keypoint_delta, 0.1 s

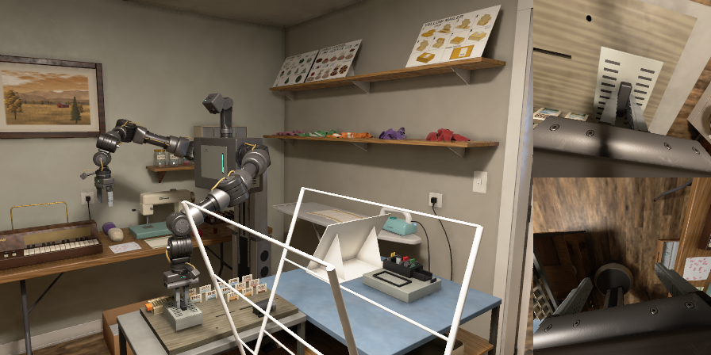R -762 362 1757, 0 100 0, -70 0 71, 110. L -297 619 1253, 0 100 -1, -84 0 -54, 17. Base. Camera 1502, 0 14 99, 100 0 0

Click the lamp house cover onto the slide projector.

R501500500 L502453501514500509485500491 B500500500
